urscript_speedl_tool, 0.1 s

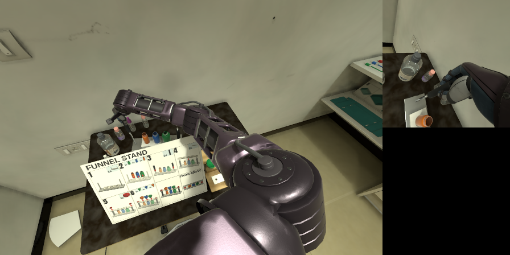R -308 535 445, 0 100 0, -75 0 67, 10, tips 14 27 104, 20 50 105, 6 50 105, -8 36 47, -18 35 43. Base. Head -42 52. Camera 743, 0 79 61, 100 0 0

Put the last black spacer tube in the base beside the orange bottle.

speedl(in_tool([0.010, -0.001, 0.019, -0.05, 0.00, 0.00]), a=5)
rq_move(255)
set_thumb([0.000, 0.000, 0.000])
set_index([0.000, 0.000, 0.000])
set_middle([0.000, 0.000, 0.000])
set_ring([0.000, 0.000, 0.000])
set_little([0.000, 0.000, 0.000])
set_base([0.000, 0.000, 0.00])
set_head([0.00, 0.00])
